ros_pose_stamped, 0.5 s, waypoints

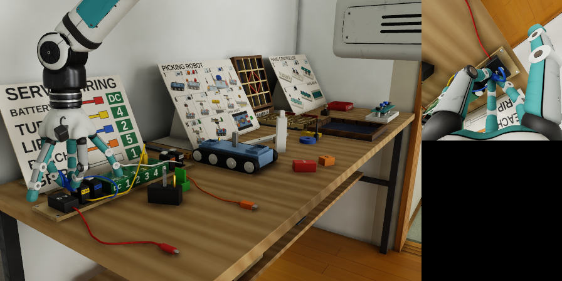R 606 420 66, -1 3 -100, 98 19 0, 11, tips 0 -13 146, 94 -31 143, 9 13 147, -7 9 145, -93 -31 143. Base. Camera -129 661 342, 75 -61 -26, -64 -77 0
pose: {position: {x: 0.6064, y: 0.4199, z: 0.0663}, orientation: {x: -0.635, y: -0.772, z: -0.012, w: 0.013}}
gripper: {position: 0.0109}
thumb: {thumb_x: 0.0000, thumb_y: -0.0134, thumb_z: 0.1459}
index: {index_x: 0.0937, index_y: -0.0307, index_z: 0.1428}
middle: {middle_x: 0.0086, middle_y: 0.0132, middle_z: 0.1470}
ring: {ring_x: -0.0066, ring_y: 0.0090, ring_z: 0.1452}
little: {little_x: -0.0934, little_y: -0.0305, little_z: 0.1427}
base: {forward: 0.0000, left: 0.0000, turn_left: 0.000}

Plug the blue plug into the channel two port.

pose: {position: {x: 0.6097, y: 0.4084, z: 0.0688}, orientation: {x: -0.637, y: -0.770, z: -0.012, w: 0.012}}
gripper: {position: 0.0001}
thumb: {thumb_x: 0.0000, thumb_y: -0.0088, thumb_z: 0.1433}
index: {index_x: 0.0946, index_y: -0.0309, index_z: 0.1428}
middle: {middle_x: 0.0058, middle_y: 0.0079, middle_z: 0.1443}
ring: {ring_x: -0.0049, ring_y: 0.0078, ring_z: 0.1443}
little: {little_x: -0.0935, little_y: -0.0307, little_z: 0.1426}
base: {forward: -0.0002, left: -0.0002, turn_left: 0.000}
